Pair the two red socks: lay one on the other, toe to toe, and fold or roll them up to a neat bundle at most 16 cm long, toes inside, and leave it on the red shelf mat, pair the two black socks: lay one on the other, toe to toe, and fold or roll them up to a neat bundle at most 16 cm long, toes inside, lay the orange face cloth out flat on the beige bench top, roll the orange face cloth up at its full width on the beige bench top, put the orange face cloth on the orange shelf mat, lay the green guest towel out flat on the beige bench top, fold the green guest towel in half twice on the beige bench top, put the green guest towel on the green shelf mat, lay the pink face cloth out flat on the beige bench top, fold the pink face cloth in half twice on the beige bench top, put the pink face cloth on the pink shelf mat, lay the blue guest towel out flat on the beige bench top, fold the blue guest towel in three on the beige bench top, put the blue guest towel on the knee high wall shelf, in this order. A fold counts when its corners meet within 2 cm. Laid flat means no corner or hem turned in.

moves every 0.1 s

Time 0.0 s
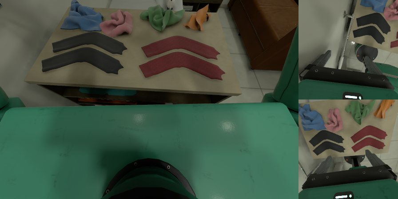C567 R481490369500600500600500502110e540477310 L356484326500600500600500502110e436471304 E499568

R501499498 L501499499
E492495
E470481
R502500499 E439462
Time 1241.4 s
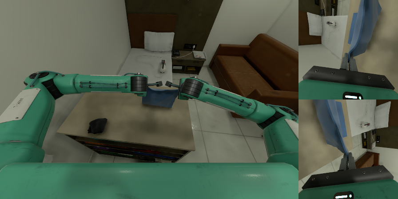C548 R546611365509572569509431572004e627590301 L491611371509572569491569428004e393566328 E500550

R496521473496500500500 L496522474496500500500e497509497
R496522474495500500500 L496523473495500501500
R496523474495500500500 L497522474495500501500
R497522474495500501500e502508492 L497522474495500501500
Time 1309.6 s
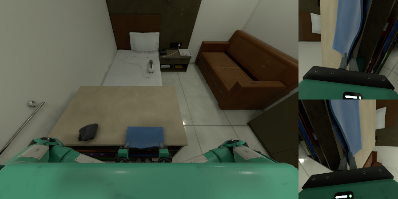C548 R516667301500560580500420560008e605632281 L463667301500561580500580439009e374621281 E500550

hold
hold
hold
hold
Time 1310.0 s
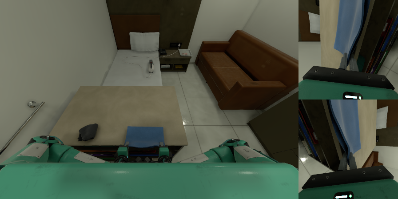C548 R516666301500561579500421561008e606632281 L463666302500562579500579438009e374621282 E500550

hold
R500500499
hold
R500500499
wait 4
R500495499e499495503 L500495499e500496501
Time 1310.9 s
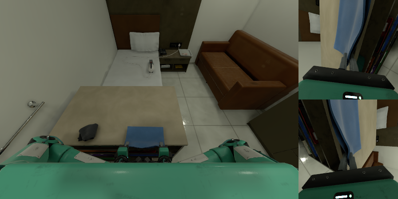C548 R516667301500561579500421561008e605632281 L463666302500562579500579438009e374621282 E500550

R500489499e499488503 L500488499e500489501
R500482499e500482501 L500482500e500482500
R501476499e500479500 L500476499e499479500
R501473499e500479501 L500473499e499478501
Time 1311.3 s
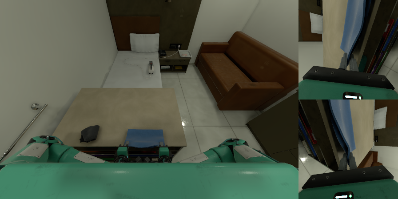C548 R516665301500561579500421561008e605633282 L463665302500562579500579438009e374622282 E500550

R500476499e500479501 L500476499e500479501
R500479499e500479500 L500479500e500479500
R500479499e500479500 L501479499e500479500
R501479499e500479500 L500479499e500479500
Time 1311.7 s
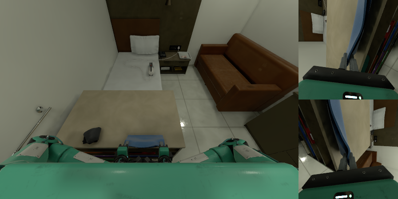C548 R516665301500561579500421561008e605633282 L463664302500562579500579438009e374621282 E500550

R501479499e500479500 L500479499e500479500
R500479499e500479500 L500479499e500479500
R500479499e500479500 L501479499e500479500
R500481499e500479500 L500481499e500479500
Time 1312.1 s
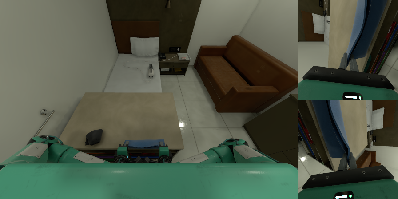C548 R516665301500561579500421561008e605633282 L463665302500562579500579438009e374622282 E500550

R501485499e501479500 L500485499e500480500
R500492499e500487500 L500492499e500487500
hold
hold
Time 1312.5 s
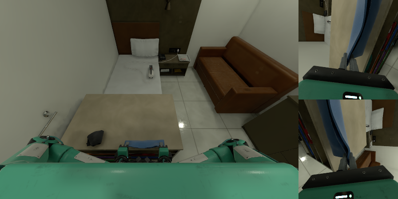C548 R516667301500561579500421561008e605632282 L463667302500562579500579438009e374621282 E500550

hold
hold
hold
hold
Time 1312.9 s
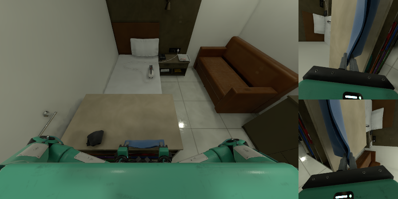C548 R516667301500561579500421561008e605632282 L463666302500562579500579438009e374621282 E500550

hold
hold
R501490515497500500500 L500491515497500500500
R500481531494500500500 L500482531494500500500
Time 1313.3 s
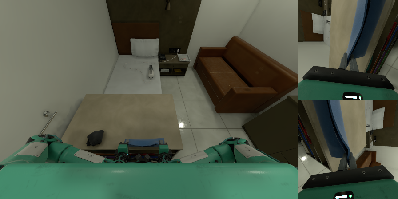C548 R516664306500564577500423564008e606631284 L463664307500564577500577436009e373619284 E500550

R500477539492500500500 L500479539493500500500e493476522
R500478539493500499500 L500480538494500500500e495476522
R501480536 L500481535496500500500
R501484532499500500500 L500484532
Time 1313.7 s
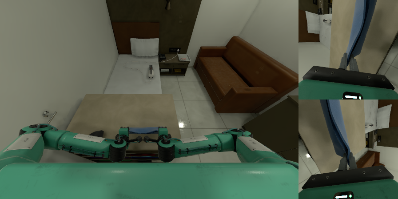C548 R516656322501569572500428569008e607624291 L462656322500570572500572430009e371610291 E500550

R500485531e503485516 L500485530
R500485532e502485517 L500485530
R500486532e501486515 L500486532
R501487529e501487512 L500487530
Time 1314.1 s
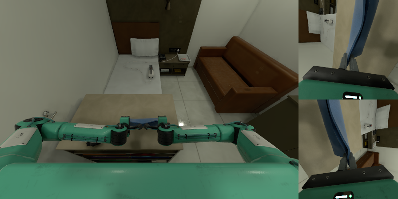C548 R516650336501569572500428569008e608618298 L462650336500570572500572430009e370604296 E500550

R501491518 L500490517
L500496504
hold
hold
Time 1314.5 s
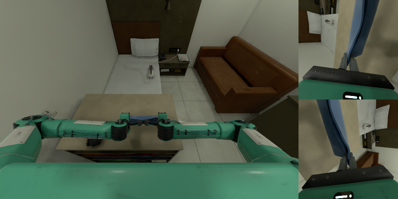C548 R516649339501569572500428569008e608616300 L462649339500570572500572430009e370602298 E500550

hold
hold
hold
hold
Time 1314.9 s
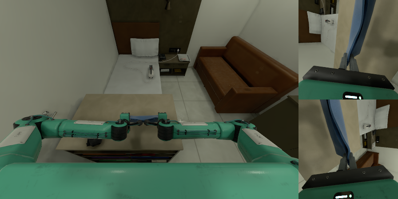C548 R516649339501569572500428569008e608616299 L462649339500570572500572430009e370602298 E500550

L500499499
hold
hold
hold
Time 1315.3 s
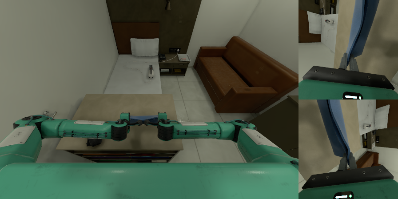C548 R516649339501569572500428569008e608616299 L462649339500570572500572430009e370602298 E500550

hold
hold
hold
hold
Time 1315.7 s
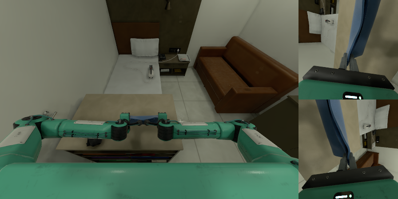C548 R516649339501569572500428569008e608616299 L462649339500570572500572430009e370602298 E500550

hold
hold
hold
hold
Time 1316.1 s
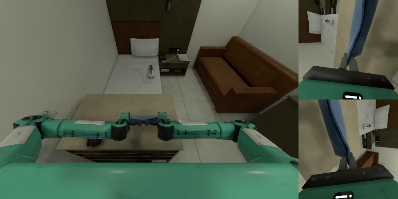C548 R516649339501569572500428569008e608616299 L462649339500570572500572430009e370602298 E500550

hold
hold
B500500499
B500500495
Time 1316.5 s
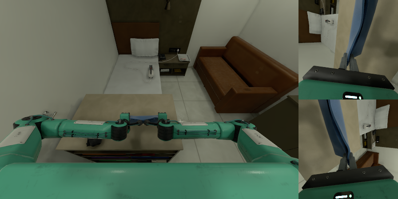C548 R516649339501569572500428569008e608616300 L462649339500570572500572430009e370602298 E500550

B500499487
B499498478
B499497468
B499496459
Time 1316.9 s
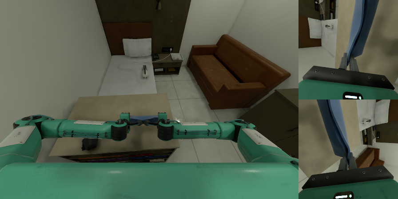C548 R516649339501569572500428569008e607616301 L463649339500570572500572430009e369602296 E500550

B499495451
B498495444
B498495437
B498494431
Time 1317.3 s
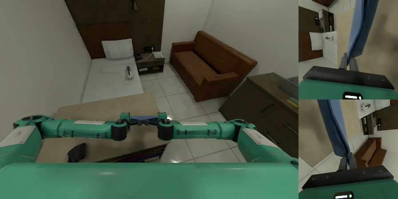C548 R516649339501569572500428569008e606616302 L462649339500570572500572430009e368602294 E500550

B498493426
B498493423
B498493420
B498493418
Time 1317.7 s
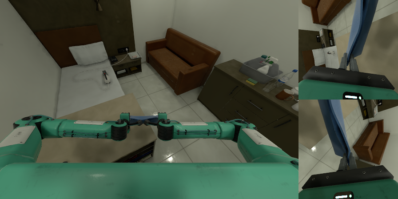C548 R516649339501570572500428570008e608616299 L462649339500570572500572430009e370602298 E500550

B498493418
B497493419
B497493421
B498493424
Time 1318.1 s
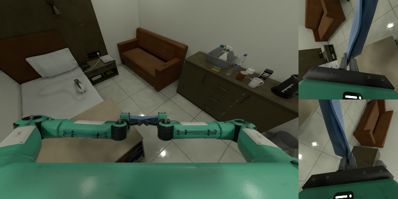C548 R516649339501570572500428570008e608616299 L462649339500570572500572430009e370602298 E500550

B498494429
B498494434
B499495440
B499495447
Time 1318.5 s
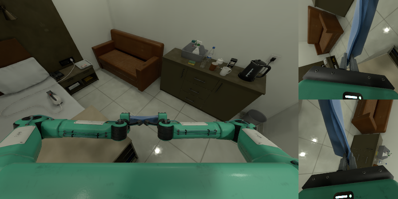C548 R516649339501570572500428570008e606616302 L462649339500570572500572430009e368602295 E500550

L500500499 B499496454
B499497463
B499498472
B499498481
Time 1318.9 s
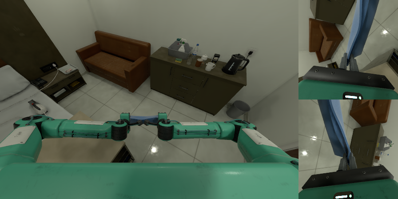C548 R516649339501570572500428570008e607616300 L462649339500570572500572430009e369602297 E500550

B500499491
R499499499500501501500 B501500494
B502500488
B503499477
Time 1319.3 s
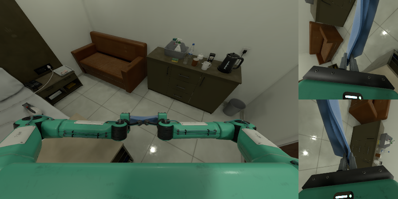C548 R516649339501570572500428570008e609616300 L463649339500570572500572430009e370602298 E500550

B504498465
B505498454
B506497445
B507497438
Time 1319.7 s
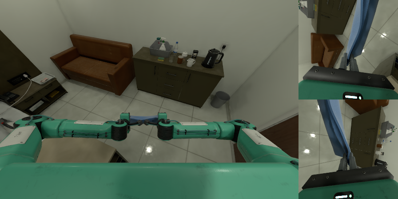C548 R516649339501570572500428570008e606616302 L463649339500570572500572430009e368602294 E500550

B508496431
B509496426
B510496423
B509496421
